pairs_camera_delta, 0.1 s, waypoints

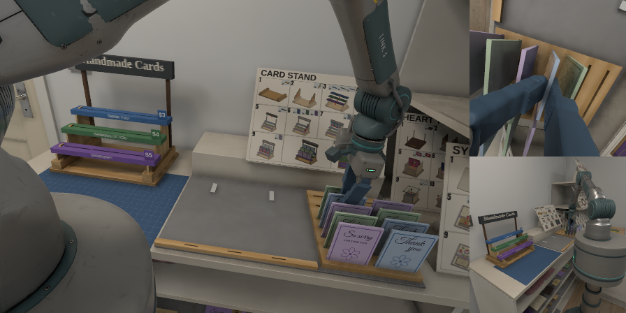R 270 106 645, -7 86 50, 13 -49 86, 4. Base. Camera 478, 8 -89 -45

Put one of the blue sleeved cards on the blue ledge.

position x=+0 y=-5 z=-3 rotation rx=-0.2 ry=+0.0 rz=+0.1 grip=-4 | base forward=+0 left=-1 turn_left=+0.0
